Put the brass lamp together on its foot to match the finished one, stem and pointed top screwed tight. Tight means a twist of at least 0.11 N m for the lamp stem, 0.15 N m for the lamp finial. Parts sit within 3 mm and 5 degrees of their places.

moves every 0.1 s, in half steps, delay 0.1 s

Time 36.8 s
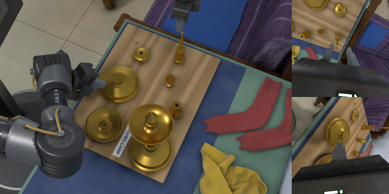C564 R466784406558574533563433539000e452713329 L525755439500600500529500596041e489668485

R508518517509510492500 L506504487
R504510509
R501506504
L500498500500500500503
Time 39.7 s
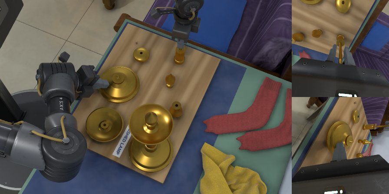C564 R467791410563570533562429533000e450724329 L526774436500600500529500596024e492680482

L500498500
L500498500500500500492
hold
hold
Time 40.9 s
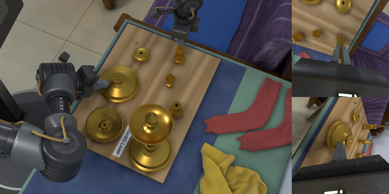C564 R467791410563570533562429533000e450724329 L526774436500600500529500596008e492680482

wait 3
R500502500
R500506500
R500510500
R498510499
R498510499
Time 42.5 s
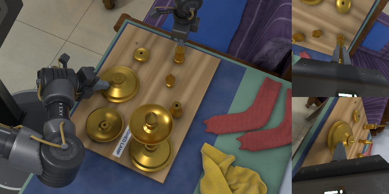C564 R467792410564569534562428532000e449727327 L526774436500600500529500596008e492680482

hold
L500496500
L500490500
L500480500
L500470500e494474498
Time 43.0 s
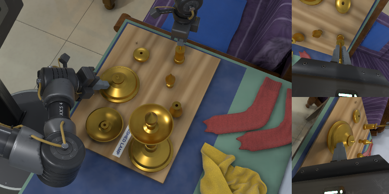C564 R467792410564569534562428532000e449726327 L526773437500600500529500596008e492680482

L498462499
L496452499500502500500
R498512499 L487446494500506500500
L474444488500512500500
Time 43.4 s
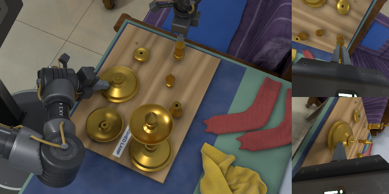C564 R467792410564569534562428532000e449726327 L524764436500600500530500595008e490673483

L463452483500518500500
L459460482500522500500
L457474481499524502500
L457484481499526502500
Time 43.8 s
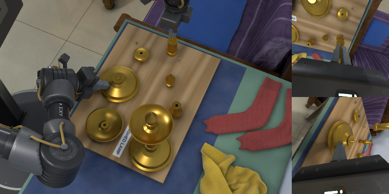C564 R467792410564569534561428532000e449727326 L518757433500600500541499591008e489668484

L454492478500528500500
L455494477500530500500e495482490
L453494474500530500500
L453494476499532502500
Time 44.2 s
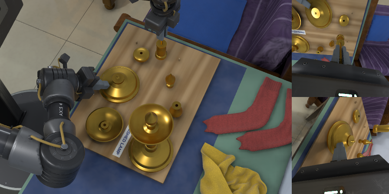C564 R467792410564569534561428532000e449727326 L509755429500600500558500581008e488666483

L451494475500532500500
L449494475500534500500
L447494474500534500500
R498510499 L447496476501534502500
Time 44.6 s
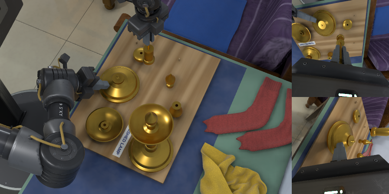C564 R467792410564569534561428532000e449727326 L497754424500600500577500564008e487663480

L449494475499534502500
L449494475500534500500e493484475
R498512499 L450496473500532500500
L451500475500530500500
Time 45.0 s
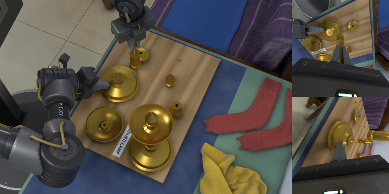C564 R467792410564569534562428532000e449726326 L488754419500600500588500547008e486661477

L454504478499528502500
L459508482499526502500
L463508483500522500500
L469506485500516500500
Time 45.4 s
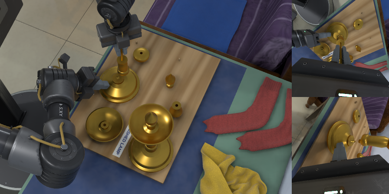C564 R467792410564569534561428532000e449727326 L480755415500600500595500530008e486660472

R498510499 L478504489500512500500
L488500492
L495498496500504500500
R498512499
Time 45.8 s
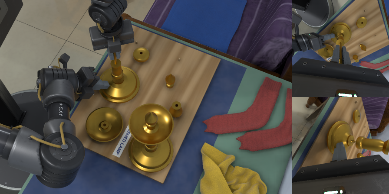C564 R467792410564569534562428532000e449726326 L475756413500600500597500523008e485660468

hold
hold
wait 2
L503502503
L505504504
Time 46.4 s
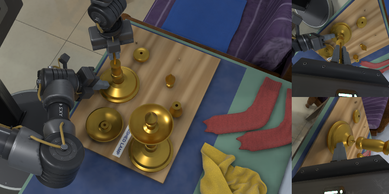C564 R467792410564569534561428532000e449727326 L475756413500600500597500523008e485661468

L505506506
L505504504
hold
hold
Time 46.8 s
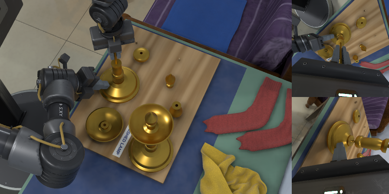C564 R467792410564569534561428532000e449727326 L476757414500600500597500523008e486661469

R498510499
hold
hold
hold
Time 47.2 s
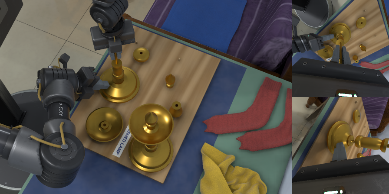C564 R467792410564569534562428532000e449726326 L476757414500600500597500523008e486661469

L498498499
R498512499 L497498497e495494494
hold
hold
hold
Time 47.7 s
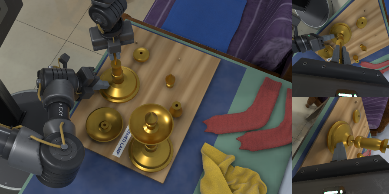C564 R467792410564569534562428532000e449727326 L476757413500600500597500523008e485661468

hold
L502500501
L502502501
hold
L502502501
L500502500
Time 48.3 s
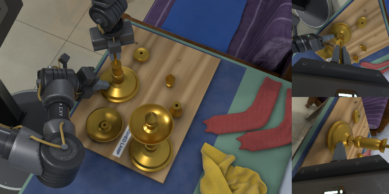C564 R467792410564569534562428532000e449727326 L476758413500600500597500523008e486661468

L500504500
hold
L500502500
L500502500
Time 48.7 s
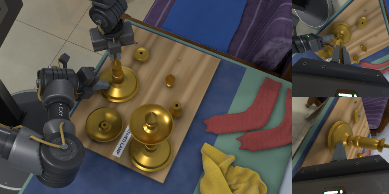C564 R467792410564569534562428532000e449727326 L476758413500600500597500523008e486662468

L500504500
hold
L500502500
L500502500
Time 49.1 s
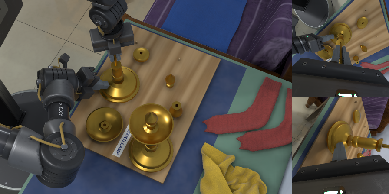C564 R467792410564569534562428532000e449727326 L476759413500600500597500523008e486663468

L500502500
L500504500
L502504501
L502504501
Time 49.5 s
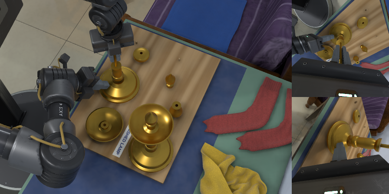C564 R467792410564569534562428532000e449727326 L476760413500600500597500523008e486663467

L500502500
L500502500
L500502500
L500498500
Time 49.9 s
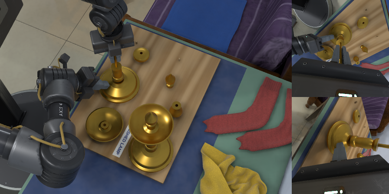C564 R467792410564569534562428532000e449727326 L476761413500600500597500523008e487664467

hold
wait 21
L500498500502504501500
L500498500502516501500
L500498500500526500500
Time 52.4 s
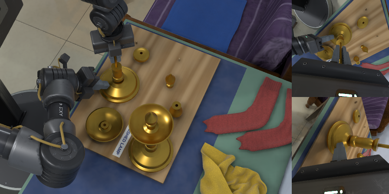C564 R467792410564569534562428532000e449727326 L476761413500600500598500521008e487664467

L500498500500532500500
L500498500502534501500
L500498500502534501500
L500498500500534500500
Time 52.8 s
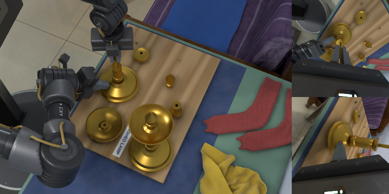C564 R467792410564569534562428532000e449727326 L476761413500600500600500497008e486664467

L500498500500534500500
R500510500 L500498500502534501500
L500498500500534500500
L500498500499534502500
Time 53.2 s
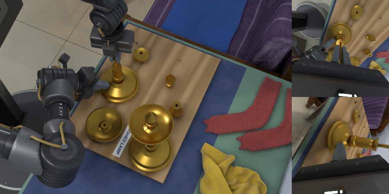C564 R467792410564569534562428532000e449727326 L476761413500600500597500476008e486663467

L500498500502534501500
L500498500500534500500
L500498500499534502500
L500498500502534501500
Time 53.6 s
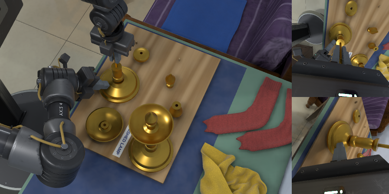C564 R467792410563570534562428532000e449726327 L476761413500600500589500455008e486663467

L500498500500534500500
L500498500499534502500
L500498500502534501500
L500498500502530501500
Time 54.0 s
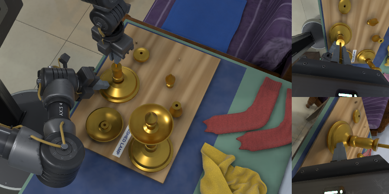C564 R467792410563570534562428532000e449726327 L476761413500600500574500433008e486663467

L500498500499518502500
hold
hold
L500498500502502501500
L500498500502524501500
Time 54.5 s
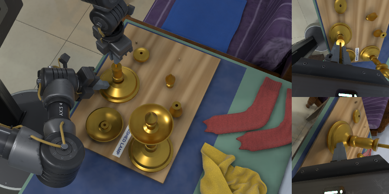C564 R467792410563570534562428532000e449726327 L476761413500600500569500427008e486663467

L500498500499556502500
L500498500499578502500
L499498502499586502500
L499498502501586502500
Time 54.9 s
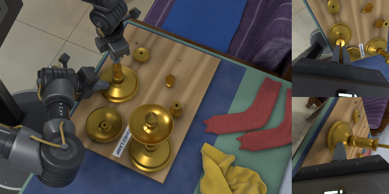C564 R467792410563570534562428532000e449726327 L476761413500600500543500410008e486662467

L499498502501588502500
L499498502501588502500
L500498500501588502500
L500498500501588502500
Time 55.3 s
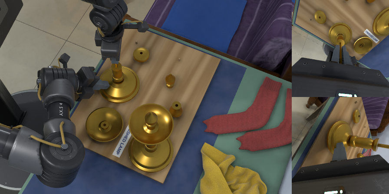C564 R467792410563570534562428532000e449726327 L476761413500600500485500401008e486662467

L502498501501588502500
L502498501501586502500
L502498501502586501500
L500498500502586501500
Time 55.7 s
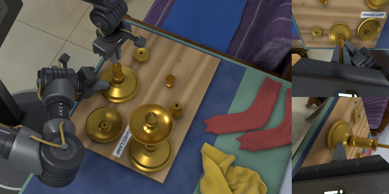C564 R467792410563570534562428532000e449726327 L476761413500600500432500427008e485661466

R498512499 L500498500502588501500
L500498500501588502500
L500498500501588502500
L500498500502588501500
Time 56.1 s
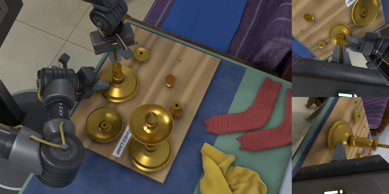C564 R467792410564569534562428532000e449727326 L476761414500600500403500477008e485660466

L500498500502588501500
L502498501501586502500
R500510500 L500498500501586502500
L500498500500588500500
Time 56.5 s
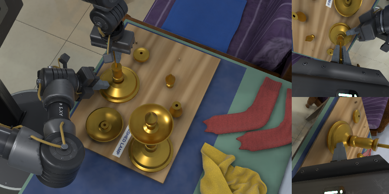C564 R467792410564569534562428532000e449727326 L476761414500600500407500536008e484659466

L500498500500588500500
L500498500501586502500
L500498500501586502500
L500498500499588502500
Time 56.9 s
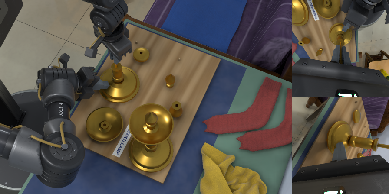C564 R467792410563570534562428532000e449726327 L476761414500600500448500586008e484658465

L500498500500588500500
L500498500502586501500
L500498500501564502500
hold
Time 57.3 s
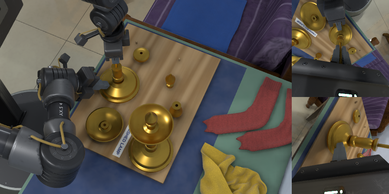C564 R467792410563570534562428532000e449726327 L476761414500600500504500600008e483657465

hold
hold
L500500500500500500514
L500500500500500500507
hold
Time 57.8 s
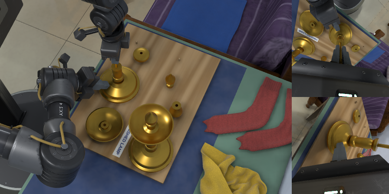C564 R467792410563570534562428532000e449726327 L476761414500600500512500599008e483657465

hold
R500512500
hold
hold
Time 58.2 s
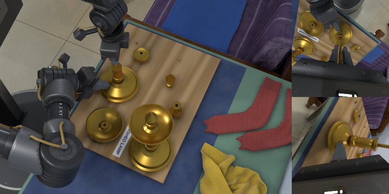C564 R467792410564570534562428532000e449726327 L476761413500600500512500599015e483657465

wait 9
L504502499
hold
hold
hold
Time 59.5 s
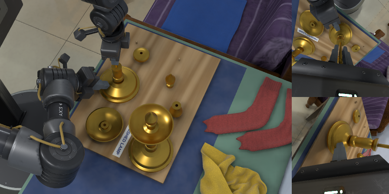C564 R467792410564569534562428532000e449727326 L476761413500600500511500599015e483657465

L502500501500492500500
L502500501500470500500
L502502501500446500500
L502502501500434500500
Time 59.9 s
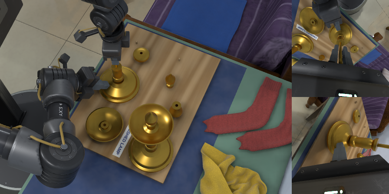C564 R467792410564569534562428532000e449727326 L476761414500600500493500600015e484658465

L502500501500432500500
L500500500500432500500
L500500500500432500500
L502502501500432500500
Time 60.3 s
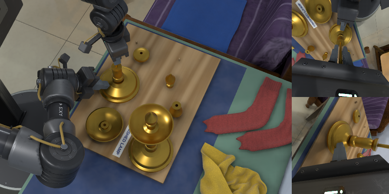C564 R467792410564569534562428532000e449727326 L476761414500600500454500589015e484659466

L502502501500432500500
L502502499500432500500
L502500499500432500500
L502500499500432500500
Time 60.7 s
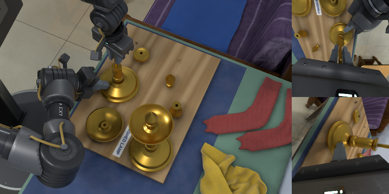C564 R467792410564569534562428532000e449727326 L476761414500600501419500559015e485661466

L500500500500432500500
L502502501500432500500
L502502501500432500500
L502502499500432500500
